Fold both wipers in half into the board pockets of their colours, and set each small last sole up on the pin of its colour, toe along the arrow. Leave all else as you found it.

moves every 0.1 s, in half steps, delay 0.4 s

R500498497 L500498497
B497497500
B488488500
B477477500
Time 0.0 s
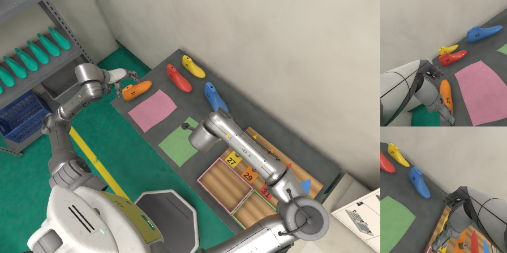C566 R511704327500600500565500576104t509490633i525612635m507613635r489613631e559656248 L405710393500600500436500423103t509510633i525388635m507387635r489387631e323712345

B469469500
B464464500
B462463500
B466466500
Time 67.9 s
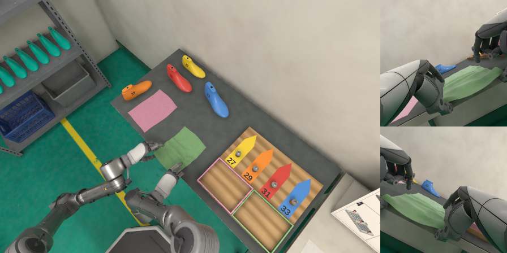C566 R464744298531578554557439555040t512512634i516590635m507547581r489543572e489660230 L439743322555578530444561445039t512488634i516411636m506453580r489457571e326757258

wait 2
R499500496 L497500497
R496502495t500502500i500498500 L496500495i500502500
R495504494 L496502493t501497500i500503500
R496502493t500507500i500492500m500500498r500500498 L496502493i500504500
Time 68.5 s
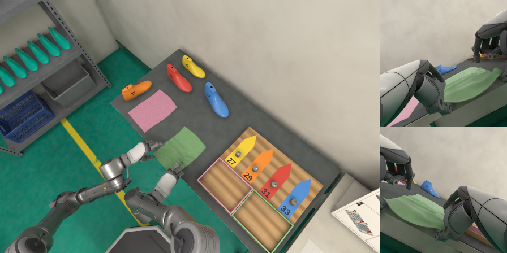C566 R464743298531578554557439555040t512512634i516590635m507547581r489543572e489659230 L439742322555578530444561445039t512488634i516411636m506453580r489457571e326757259

R496502493t500501500i500497500m500500499r500501500 L496502493i500505500
R496502495t501503500i500496500r500500501 L496502495t501497500i500505500
R496502495t500501500i500496500m500500501r500500501 L496502495t501494500i500505500
R496502493t501504500 L495502494t500501500i500502500
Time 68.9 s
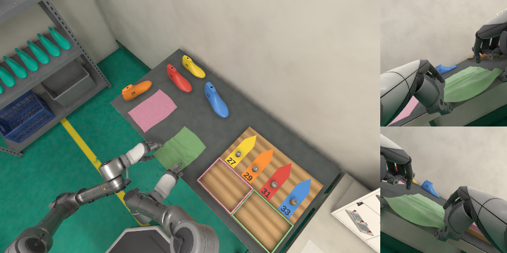C566 R463744297531578554557439555038t513514634i516588635m507547580r489543572e488660231 L439743321555578530444561445037t512487634i516413636m506453580r489457571e326757258

R496502493t501506500i500496500 L496502493t500494499i501509498m500500498r500500498
R498502494t502509500i500496500 L496502493t500499500i500503500m500499500r500500501
R498502494t502509500i500496500 L496502493t501496500i500504500m500500501r500500501
R495502494t501508500i500495500 L498500494t501495501i499503501r500500501
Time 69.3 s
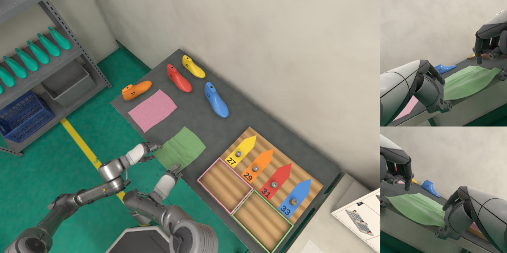C566 R462745296531578554557439555030t513518634i516581635m507547580r489543572e488661231 L438744320555578530444561445029t513482634i516419636m507453580r489457571e324758256

R495502494t501502500 L496500495t501492500
R495504494t501503500i500495500 L495502494t502490500i500505500
R496504493i500496500 L496502493t502489500i500506500
R498502494t501504500i500495500 L496502493t501490500i500507500
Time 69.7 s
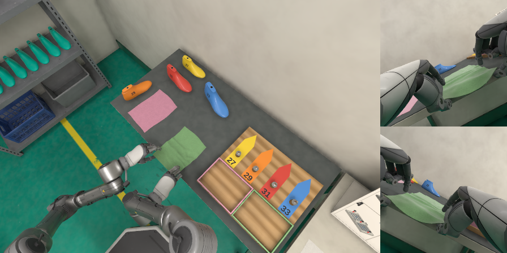C566 R461746296531578554557439555017t515528634i517576635m507547580r489543572e487661231 L437745319555578530444561445023t514478634i517424635m507453580r489457572e324758255

R496502495t501507500i500493500 L498504494t501495500
R495502494t501508500i500496500 L498502494t501497500i501506500
Rt500503500i500495500 L499500496i501504499
Rt500503500i500496500 Lt500492498i501509497m500500498r500500498
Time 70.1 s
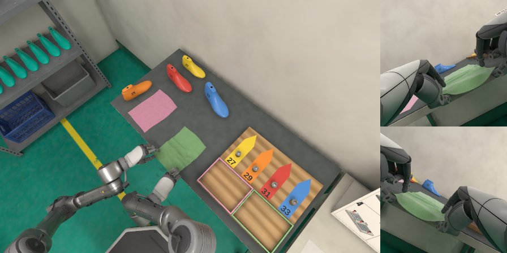C566 R461746295531578554557439555013t515530634i517571635m507547580r489543572e487662232 L436746318555578530444562445009t516467634i516430636m507453580r489457572e323758254

Rt500502499i501496499r500500499 Lt500498500i500503500m500499500r500500499
Rt501509498i502490497m500500497r500500497 Lt501497500i500501501r500500501
Rt500500501i500498500m499500500r499500500 Lt500499501i500500501m500500501r500500501
Rt500500501i500499501m500500501r500500501 Lt500497500i500504500
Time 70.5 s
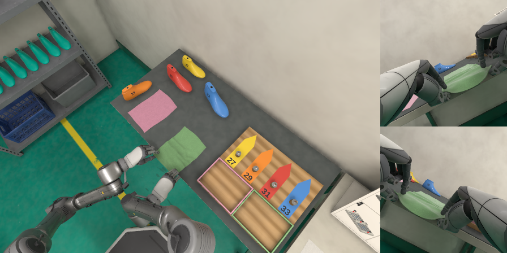C566 R460747294531578554557439555002t516537634i517564636m507547580r489543572e486663232 L436746318555578530444561445000t517461634i518438634m507453580r489457571e322758253

Rt500501501i500500501 Lt500496500
Rt501504500i500497500 Lt501496500i501504500
Rt501504500i500496500 Li501505499
Rt501504500 Lt501494500i501506499
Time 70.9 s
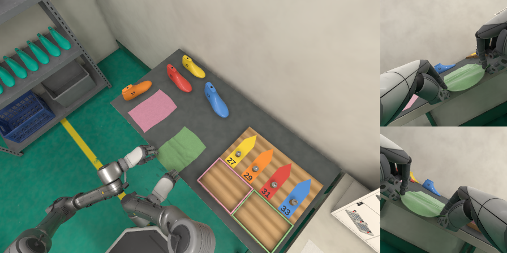C566 R460747294531578554557439555000t517540634i518560635m506547580r489543571e486663232 L436746318555578530444561445000t517458634i517440635m507453580r489457571e322758253

Rt501505500i501495500 Lt501493500
Rt501506500i501494499 Lt501494500i500505499
Rt501507499 Lt502488496i502512496m500500499r500500499
Ri501495499 Lt502479492i503520492m500500496r500500497
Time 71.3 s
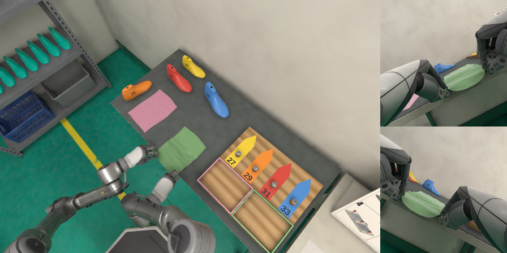C566 R460747294531578554557439555000t517542635i518558636m507547580r489543571e486663232 L436746318555578530444561445000t517458635i518441636m507453580r489457571e322758253

Rt502514495i502487495m500500498r500500498 Lt503473489i504525490r500500497
Rt503522492i504479492m500500496r500500497 Lt504471490i504524490m500500496r500500497
Rt503525490i504476490r500500497 Lt504471490m500500497r500500497
Rt503524490m500500497r500500497 Lt504471490m500500497r500500497
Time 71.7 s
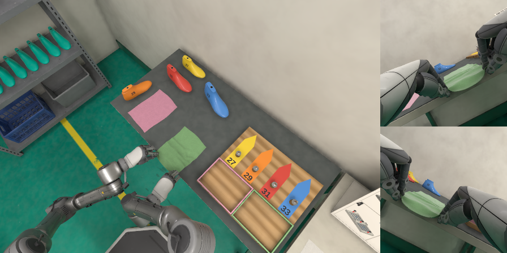C566 R460747294531578554557439555000t517543636i518558636m507547580r489543571e486663232 L436746318555578530444561445000t517458636i518444636m507453579r489456570e322758253

Rt503525490m500500497r500500497 Lt504470489m500500497r500500497
Rt503525490m500500497r500500497 Lt504470489m500500497r500499497
Rt503524490m500500497r500500497 Lt504470489m500500497r500499497
Rt503524490m500500497r500501497 Lt503471489m500500497r500499497
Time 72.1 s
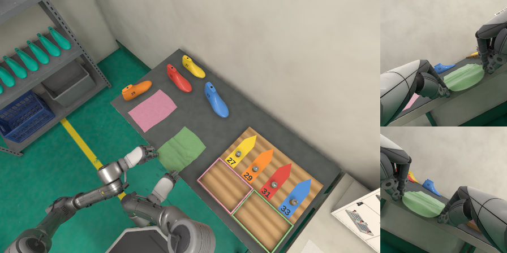C566 R460747294531578554557439555000t517544636i518557636m507547577r489544568e486663232 L436746318555578530444561445000t517458637i518445636m507453575r489456567e322758253

Rt503524490m500500497r500501497 Lt503471489m500499497
Rt503525490m500500497 Lt503471489r500499498
Rt503525490m500500497r500501498 Lt503471489m500499498
Rt503524490m500501498 Lt503470489r500498499
